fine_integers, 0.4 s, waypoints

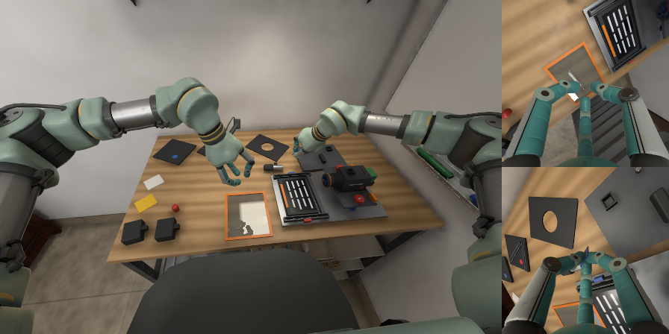R 631 -246 865, 44 20 -88, -80 -36 -48, 0, tips 0 -8 147, 6 5 146, -6 5 146. L 455 -12 949, 0 -34 -94, 0 -94 34, 20, tips 0 18 147, 16 -9 147, -15 -9 147. Base. Head -6 46. Camera 107 -9 1343, 69 -7 -72, -10 -100 0
63078,-24570,86491,-22679,14607,-3774,0,0,-753,14679,590,498,14630,-556,509,14619,45487,-1197,94870,27937,18,16,1994,0,1797,14678,1581,-896,14691,-1525,-911,14663,0,0,0,-996,7987

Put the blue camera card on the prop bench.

63689,-23736,81784,-22025,14746,-4262,316,100,733,13811,-721,-604,13619,844,-587,13619,45485,-1175,94869,27945,128,41,1955,0,1803,14678,1545,-856,14712,-1561,-853,14674,-4,16,7,-996,7962
